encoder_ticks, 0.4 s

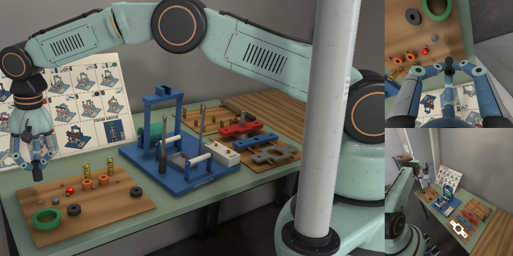R joints -44 62 47 -6 66 6, 479 476 98, 1 0 -100, 77 64 1, 15, tips 0 -14 146, 14 8 146, -15 8 146. Torso joints 280. Base. Camera -325 650 571, 71 -56 -43, -60 -80 7
1550,2749,2583,1981,2794,2115,15,0,-14,146,14,8,146,-15,8,146,280,0,0,2048

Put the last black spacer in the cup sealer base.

1556,2611,2743,1982,2776,2109,1,0,-5,141,1,1,139,-2,1,139,280,0,0,2048
